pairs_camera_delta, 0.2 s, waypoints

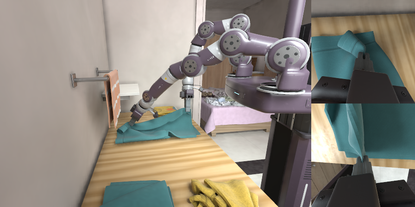R 198 40 1042, -2 100 -6, -17 6 98, 4. L -139 112 967, -50 68 53, 27 -46 85, 4. Base. Camera 1212, -3 -96 -26

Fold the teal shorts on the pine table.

R: position x=+2 y=+5 z=+19 rotation rx=-4.7 ry=-0.1 rz=+0.7 grip=-2 | L: position x=+2 y=+3 z=+6 rotation rx=+1.5 ry=-0.9 rz=-0.6 grip=-1 | base forward=+0 left=+0 turn_left=+0.0
